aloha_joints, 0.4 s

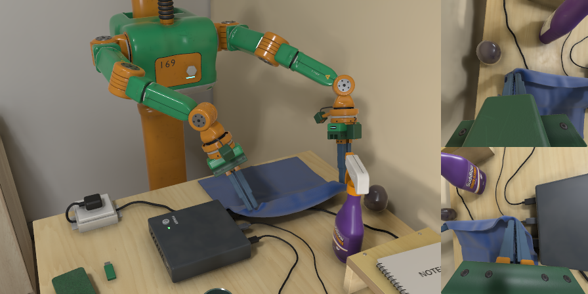R joints 91 5 -112 53 -81 43 63, 532 22 818, 39 32 -86, -15 -90 -41, 3. L joints 97 0 126 52 86 59 138, 533 285 814, 39 -15 -91, 19 -95 24, 3. Torso joints 718. Camera 1252 -361 1420, -80 35 -49, 41 91 -2
[1.696, 0.007, 2.202, 0.901, 1.508, 1.032, 2.411, 0.04, 1.584, 0.080, -1.954, 0.931, -1.419, 0.747, 1.103, 0.04, 0.718]

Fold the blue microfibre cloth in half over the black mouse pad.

[1.651, 0.034, 2.212, 0.829, 1.530, 1.001, 2.497, 0.05, 1.538, 0.056, -1.940, 0.847, -1.404, 0.719, 1.108, 0.05, 0.718]
